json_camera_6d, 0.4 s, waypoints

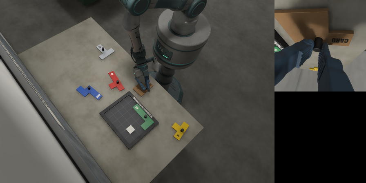R 65 -26 1221, 23 86 46, 90 -36 23, 14. Base. Camera 1103, 7 -45 -89
{"arm": {"position": [0.065, -0.026, 1.221], "rotation": [-0.365, -0.366, 0.856, 0.903, -0.364, 0.229], "gripper": 0.014}, "base": [0.000, 0.000, 0.000]}

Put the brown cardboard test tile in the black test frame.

{"arm": {"position": [0.068, -0.047, 1.175], "rotation": [-0.352, -0.371, 0.859, 0.910, -0.350, 0.222], "gripper": 0.001}, "base": [0.000, 0.000, 0.000]}
